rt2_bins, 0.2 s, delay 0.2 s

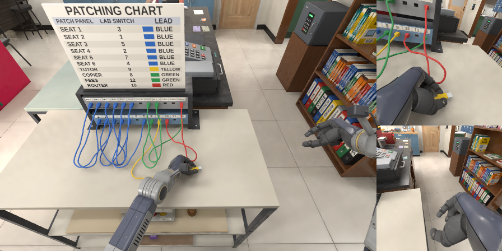R 458 -368 1060, 28 45 -85, 85 -53 0, 15, tips 15 26 124, 15 68 126, 6 43 74, -10 40 66, -21 39 60. L 482 -25 838, 16 -69 -71, -97 -23 0, 0, tips 16 -36 125, 16 -59 126, 6 -44 72, -10 -40 63, -21 -39 57. Base. Head 0 47. Camera 113 -2 1493, 68 0 -73, 0 -100 0

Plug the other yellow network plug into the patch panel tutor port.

0 128 128 128 128 128 128 214 128 128 128 128 128 128 128 128 128 128 128 128 128 128 128 128 128 129 128 128 128 255 127 131 129 127 125 130 128 128 126 128 128 126 127 128 127 128 128 128 128 128
